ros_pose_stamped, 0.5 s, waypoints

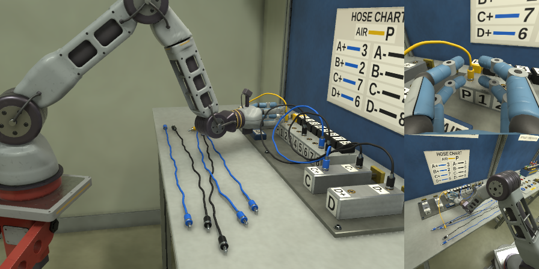R 698 -642 101, 66 -75 2, -75 -66 3, 21, tips 19 -19 147, 18 18 146, -18 19 146, -18 -18 146. Base. Camera -469 -620 402, 93 18 -32, 19 -98 0
pose: {position: {x: 0.6979, y: -0.6416, z: 0.1009}, orientation: {x: 0.643, y: -0.280, z: 0.645, w: 0.304}}
gripper: {position: 0.0213}
thumb: {thumb_x: 0.0187, thumb_y: -0.0189, thumb_z: 0.1466}
index: {index_x: 0.0184, index_y: 0.0184, index_z: 0.1463}
middle: {middle_x: -0.0184, middle_y: 0.0187, middle_z: 0.1464}
ring: {ring_x: -0.0184, ring_y: -0.0181, ring_z: 0.1464}
base: {forward: 0.0000, left: 0.0000, turn_left: 0.000}

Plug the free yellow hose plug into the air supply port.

pose: {position: {x: 0.6655, y: -0.5483, z: 0.1612}, orientation: {x: 0.696, y: -0.330, z: 0.585, w: 0.255}}
gripper: {position: 0.0203}
thumb: {thumb_x: 0.0187, thumb_y: -0.0179, thumb_z: 0.1462}
index: {index_x: 0.0184, index_y: 0.0183, index_z: 0.1462}
middle: {middle_x: -0.0184, middle_y: 0.0177, middle_z: 0.1464}
ring: {ring_x: -0.0184, ring_y: -0.0179, ring_z: 0.1463}
